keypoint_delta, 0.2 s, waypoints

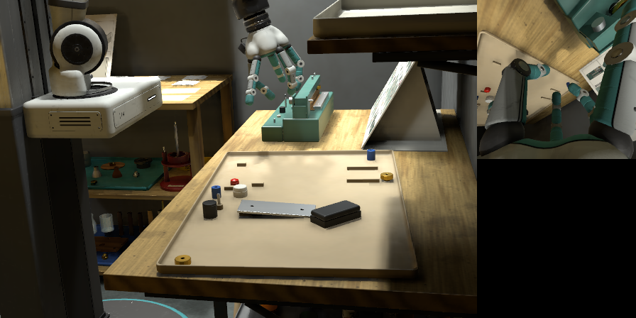R 86 290 1511, 31 95 -8, 87 -32 -37, 46, tips 0 -31 146, 113 -37 129, 18 25 146, -18 25 147, -113 -37 129. Base. Camera 438, -2 29 96, 100 6 0

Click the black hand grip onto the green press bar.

R518517377489503510496501479t500496500i500500500m503504500r497504500l500500499 B500500500
